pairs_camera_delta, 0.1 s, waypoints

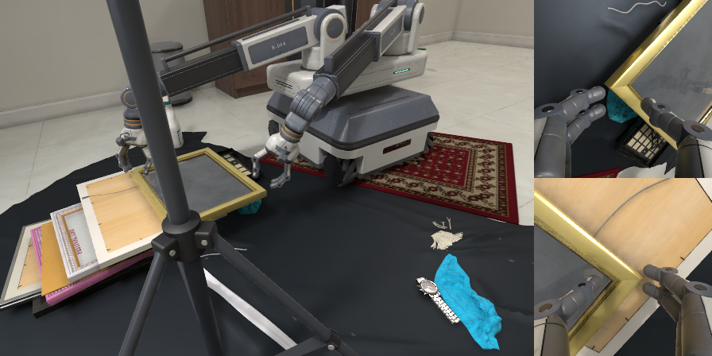R -445 -33 1058, -12 90 41, -97 -19 12, 48, tips 0 -33 146, 12 31 147, -12 31 147. L -4 -1 912, -43 74 52, -89 -44 -11, 41, tips 0 29 146, 12 -29 147, -12 -28 147. Camera 636, -6 -85 -52

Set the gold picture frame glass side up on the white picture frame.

R: position x=+3 y=-2 z=-4 rotation rx=+1.6 ry=-2.1 rz=+5.0 grip=-1 thumb thumb_x=+0 thumb_y=+1 thumb_z=-1 index index_x=+0 index_y=+0 index_z=+0 middle middle_x=+0 middle_y=+0 middle_z=+0 | L: position x=+12 y=-20 z=-4 rotation rx=+0.1 ry=+0.1 rz=-0.2 grip=+1 thumb thumb_x=+0 thumb_y=+0 thumb_z=-1 index index_x=+0 index_y=+1 index_z=+0 middle middle_x=+0 middle_y=+0 middle_z=+0
